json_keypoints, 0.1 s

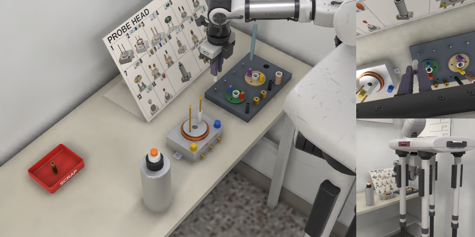R 674 -122 132, 1 0 -100, 10 -99 0, 11. Base. Camera -97 766 1258, 48 -45 -76, -70 -72 -1
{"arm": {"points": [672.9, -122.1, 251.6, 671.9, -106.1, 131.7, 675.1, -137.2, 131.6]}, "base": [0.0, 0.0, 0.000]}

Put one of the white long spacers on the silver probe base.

{"arm": {"points": [661.6, -98.7, 298.6, 660.4, -84.4, 178.7, 663.2, -112.0, 178.6]}, "base": [0.1, 0.0, 0.000]}
